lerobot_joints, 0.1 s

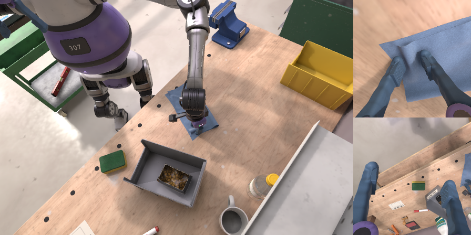R joints 127 5 -83 80 125 -105 82, 374 30 421, 0 0 -100, 0 100 0, 100. L joints 93 55 -117 68 -79 68 -59, 551 489 17, 1 0 -100, -94 -35 -1, 25. Torso joints 280. Camera 896 475 783, -46 -7 -89, 6 99 -11
{"right_j1.pos": 126.7, "right_j2.pos": 5.2, "right_j3.pos": -82.9, "right_j4.pos": 79.7, "right_j5.pos": 125.2, "right_j6.pos": -104.8, "right_j7.pos": 81.5, "right_grip.pos": 100, "left_j1.pos": 93.3, "left_j2.pos": 55.4, "left_j3.pos": -117.1, "left_j4.pos": 68.1, "left_j5.pos": -78.8, "left_j6.pos": 68.0, "left_j7.pos": -59.3, "left_grip.pos": 25, "t1.pos": 280.0}

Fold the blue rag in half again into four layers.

{"right_j1.pos": 126.6, "right_j2.pos": 5.1, "right_j3.pos": -83.0, "right_j4.pos": 79.4, "right_j5.pos": 125.2, "right_j6.pos": -104.8, "right_j7.pos": 81.4, "right_grip.pos": 100, "left_j1.pos": 92.6, "left_j2.pos": 54.8, "left_j3.pos": -116.9, "left_j4.pos": 66.6, "left_j5.pos": -78.0, "left_j6.pos": 68.1, "left_j7.pos": -60.3, "left_grip.pos": 22, "t1.pos": 279.8}
